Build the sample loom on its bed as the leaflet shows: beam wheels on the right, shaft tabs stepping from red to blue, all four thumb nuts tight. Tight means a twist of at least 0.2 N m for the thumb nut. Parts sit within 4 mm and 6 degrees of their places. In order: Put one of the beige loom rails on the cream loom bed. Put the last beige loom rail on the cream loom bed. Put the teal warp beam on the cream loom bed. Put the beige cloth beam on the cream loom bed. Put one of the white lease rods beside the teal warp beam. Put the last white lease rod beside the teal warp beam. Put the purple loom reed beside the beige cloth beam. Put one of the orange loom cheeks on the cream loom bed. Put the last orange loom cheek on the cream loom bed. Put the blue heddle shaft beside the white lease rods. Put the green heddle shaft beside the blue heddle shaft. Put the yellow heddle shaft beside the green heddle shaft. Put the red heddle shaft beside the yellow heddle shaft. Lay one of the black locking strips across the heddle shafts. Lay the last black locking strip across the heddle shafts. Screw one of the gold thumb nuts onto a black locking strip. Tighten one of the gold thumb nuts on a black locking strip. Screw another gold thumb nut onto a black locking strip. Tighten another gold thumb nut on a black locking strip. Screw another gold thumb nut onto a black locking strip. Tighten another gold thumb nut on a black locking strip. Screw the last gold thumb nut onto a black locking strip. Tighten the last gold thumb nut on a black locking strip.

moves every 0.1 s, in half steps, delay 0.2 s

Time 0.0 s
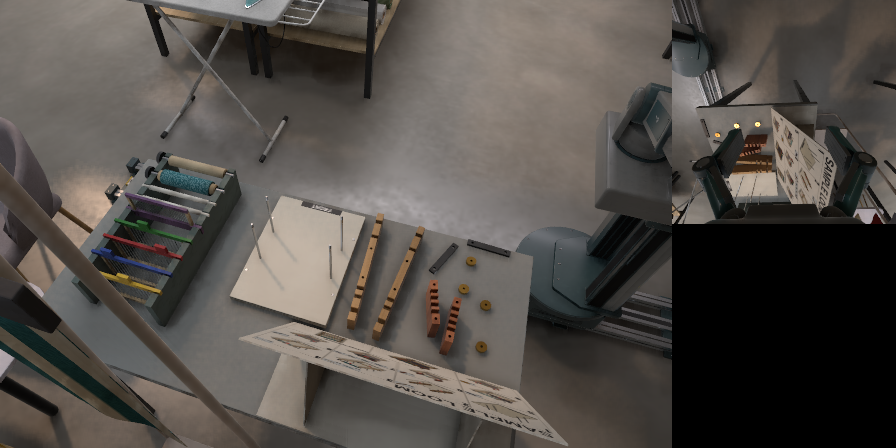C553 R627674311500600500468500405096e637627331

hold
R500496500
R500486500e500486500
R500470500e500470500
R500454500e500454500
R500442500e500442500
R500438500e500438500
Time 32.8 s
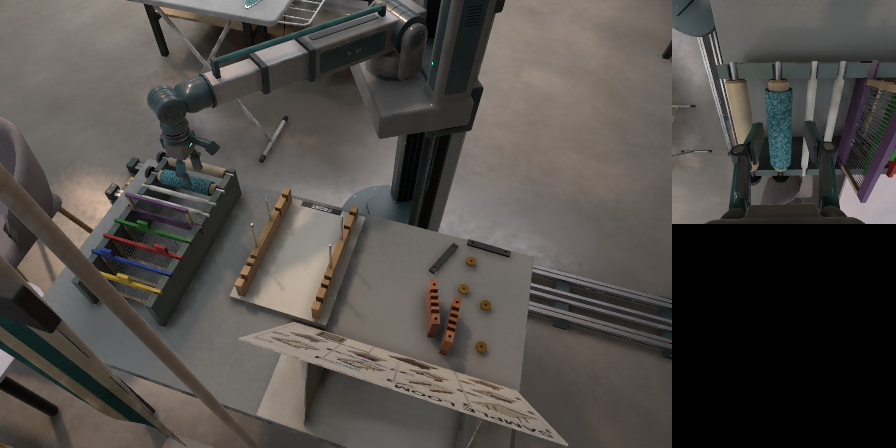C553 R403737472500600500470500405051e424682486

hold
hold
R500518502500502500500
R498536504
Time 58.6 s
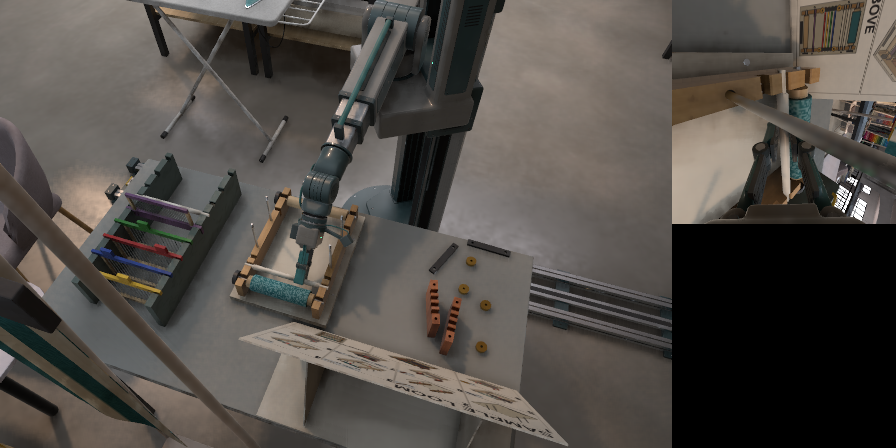C553 R478759404477571434477430433019e501713464

R505478511
R504454516
R500428516
R486404518508500497500
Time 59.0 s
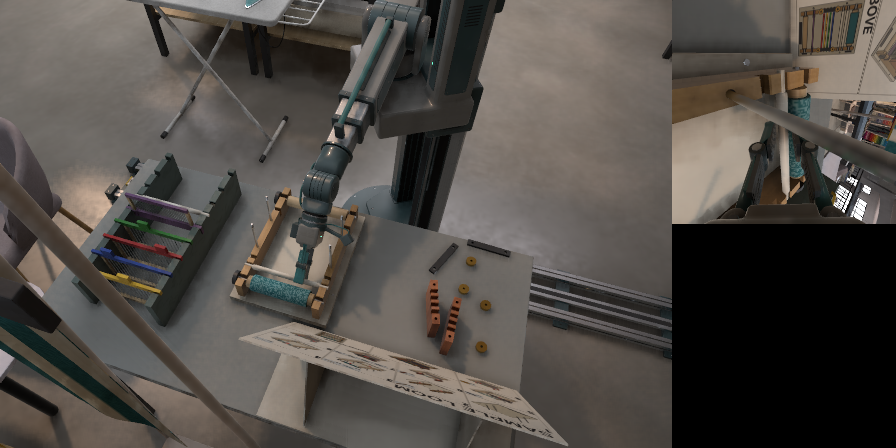C553 R479758404477571434477430433020e501712464

R465392524515500494500
R441392533523500491500
R422404543527500491500
R409418551527500491500
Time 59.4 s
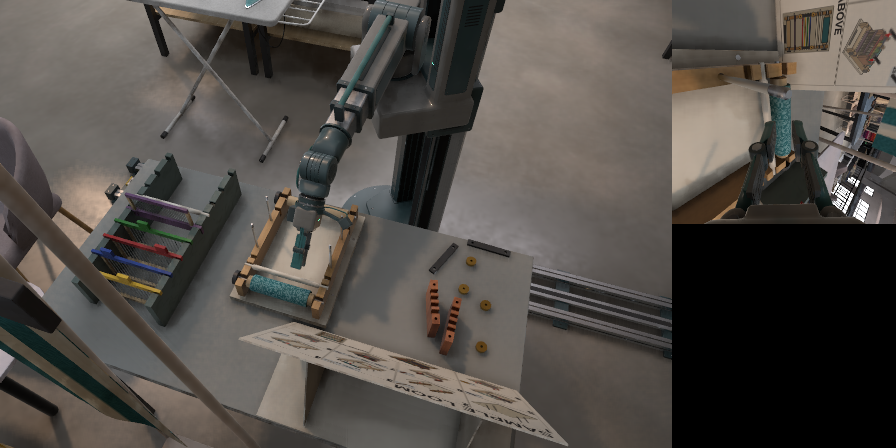C553 R477744408478574436476433430020e499699466

R402432556527500491500
R394442560527500491500
R390452563527500491500
R387462565527500491500
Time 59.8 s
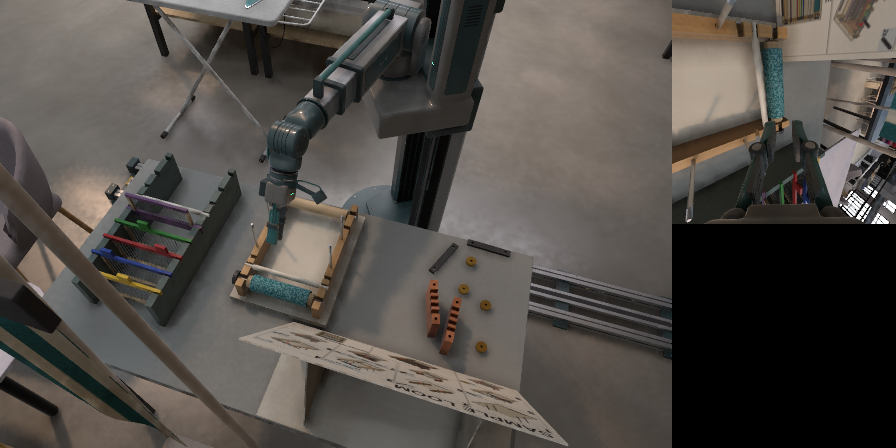C553 R463728416482584449473446420020e485682466

R383472566527500491500
R381480566527500491500
R381488566527502491500
R381496566527502491500
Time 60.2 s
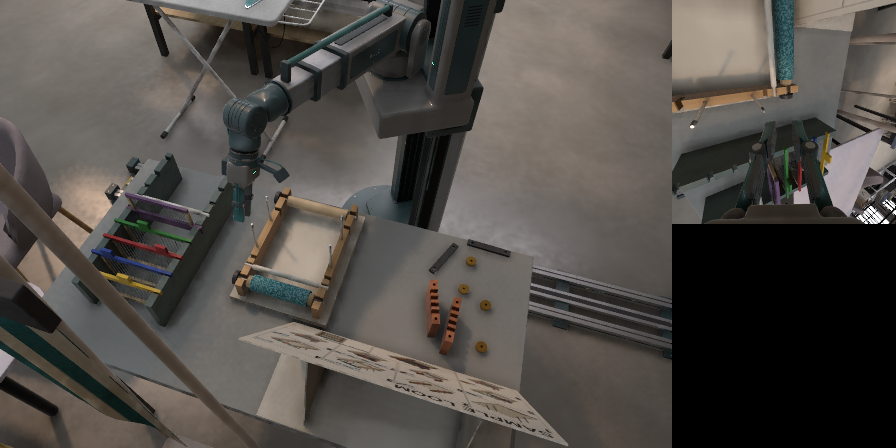C553 R443721427487592463471460413020e466672467

R379504568527500493500
R381514568527500493500
R385526566527500491500
R398546556527500491500
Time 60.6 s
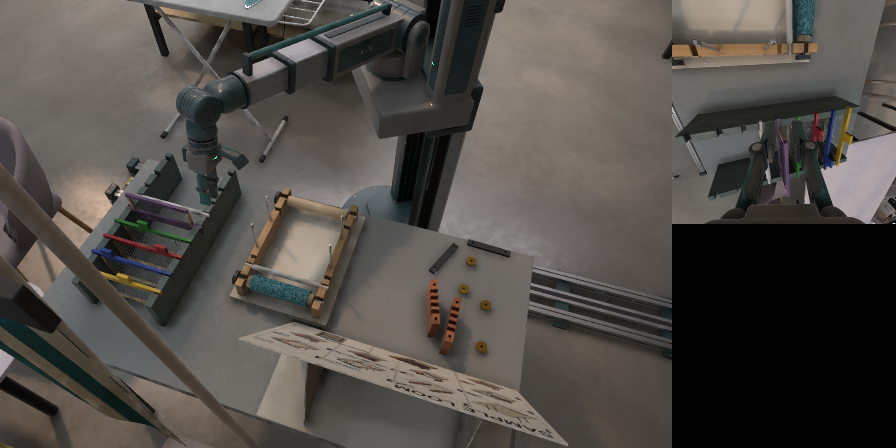C553 R423719438492597478469476408020e444667468

R413566548527500491500
R438576535523500491500
R465574524
R485556512508500499500
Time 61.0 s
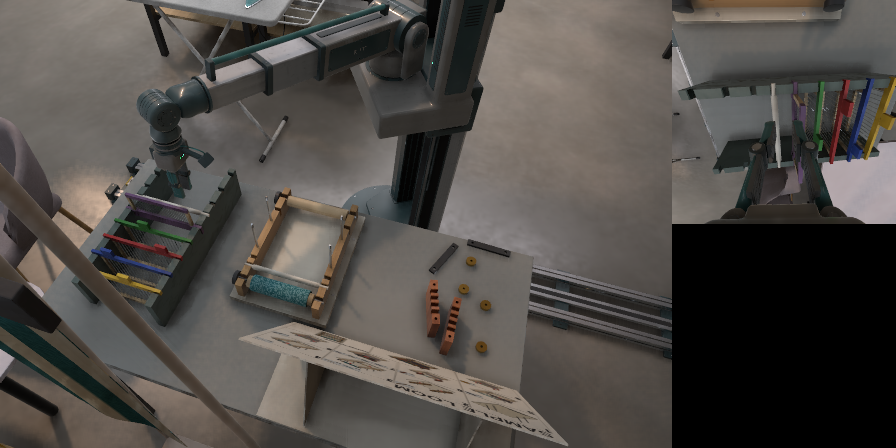C553 R404726448497600493468493405020e425672467

R496534504
hold
hold
R500502500
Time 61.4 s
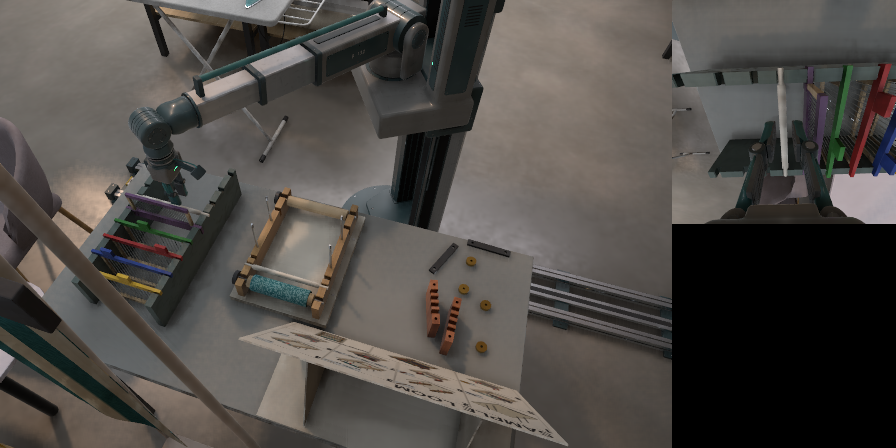C553 R400736451500600500468500405020e419681466

hold
hold
R500514502
R500530504500502498500
R501546506
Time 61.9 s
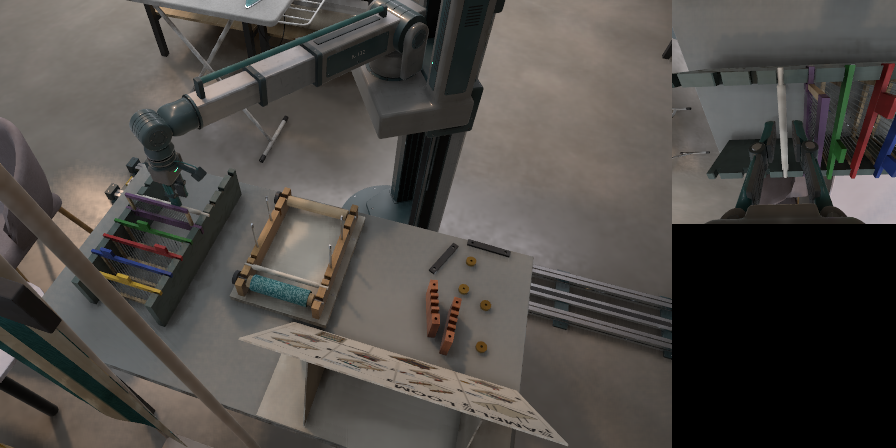C553 R400737451499600500468500405020e419681466

R500554504
R500550502
R500540500
R500522498
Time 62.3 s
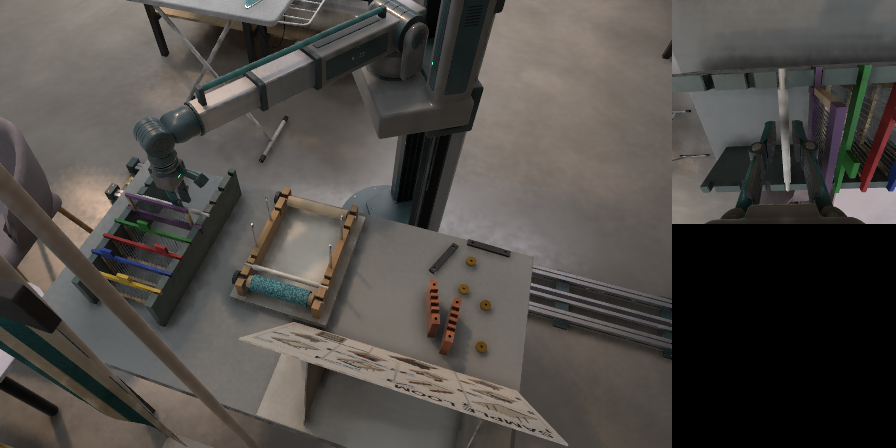C553 R400745452500600500467500405020e419687467

hold
hold
hold
R500500500500500500479
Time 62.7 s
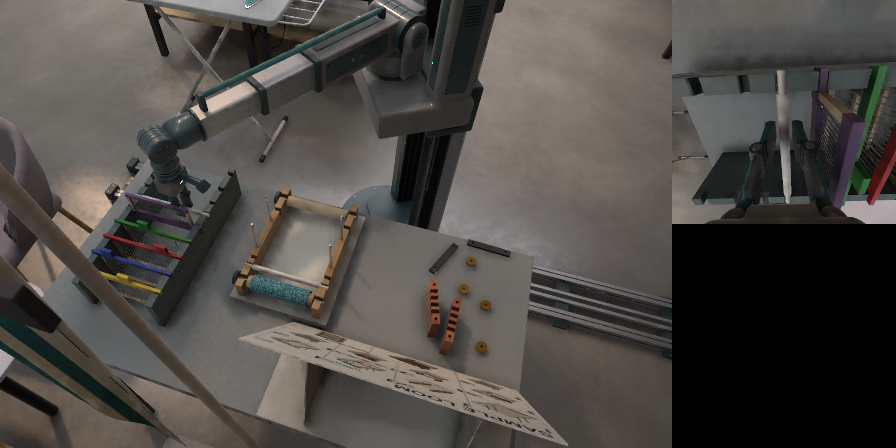C553 R400749452500600500467500406020e419691467

hold
hold
hold
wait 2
R500498502
